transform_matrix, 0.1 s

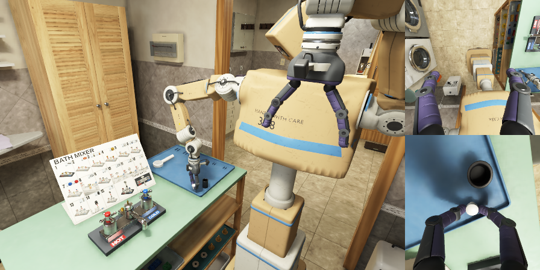R 85 -424 27, 0 0 -100, 48 88 0, 20, tips 0 -19 145, 0 17 145. L 386 120 591, 1 0 -100, 0 -100 0, 126, tips 0 75 146, 0 -74 147. Base. Camera 832 220 759, -72 -57 -40, -62 78 1
right matrix: -0.878 0.479 -0.003 0.085 0.479 0.878 0.000 -0.424 0.003 -0.001 -1.000 0.027; gripper: 0.020; thumb: 0.000 -0.019 0.145; index: 0.000 0.017 0.145
left matrix: 1.000 -0.002 0.014 0.386 -0.001 -1.000 -0.001 0.120 0.014 0.001 -1.000 0.591; gripper: 0.126; thumb: 0.000 0.075 0.146; index: 0.000 -0.074 0.147
base: 0.000 0.000 0.000

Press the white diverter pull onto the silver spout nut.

right matrix: -0.878 0.479 -0.002 0.085 0.479 0.878 0.000 -0.424 0.002 -0.001 -1.000 0.027; gripper: 0.018; thumb: 0.000 -0.016 0.144; index: 0.000 0.014 0.144
left matrix: 1.000 -0.002 0.013 0.386 -0.002 -1.000 -0.001 0.120 0.013 0.001 -1.000 0.591
